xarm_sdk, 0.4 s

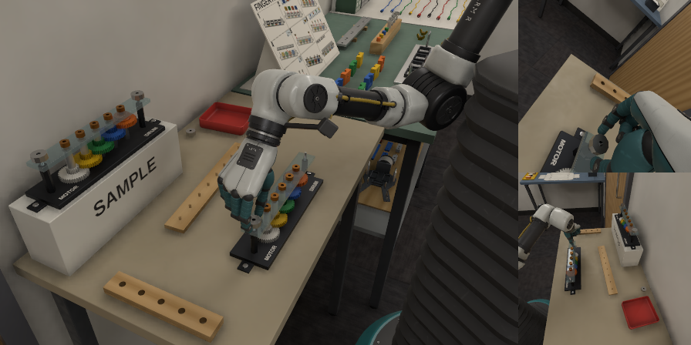R 506 -206 91, 0 -1 -100, 87 50 -1, 18, tips 12 23 124, 19 67 126, 6 45 69, -10 41 62, -22 41 56. Base. Camera 765 300 608, -38 -71 -59, -88 47 0
arm.set_servo_cartesian([506.5, -205.8, 90.7, -179.7, 0.3, 120.0])
arm.set_gripper_position(156)
arm.move_thumb(11.8, 23.4, 124.5)
arm.move_index(18.7, 66.6, 125.6)
arm.move_middle(6.4, 45.4, 69.4)
arm.move_ring(-10.3, 41.0, 62.3)
arm.move_little(-22.0, 40.6, 56.3)
base.move(0.0, 0.0, 0.0)

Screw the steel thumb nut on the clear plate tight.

arm.set_servo_cartesian([506.7, -205.7, 90.7, -179.7, 0.2, 120.0])
arm.set_gripper_position(8)
arm.move_thumb(1.2, 36.3, 124.7)
arm.move_index(28.1, 54.2, 124.8)
arm.move_middle(6.4, 45.3, 69.0)
arm.move_ring(-10.3, 41.0, 61.9)
arm.move_little(-21.7, 40.6, 55.9)
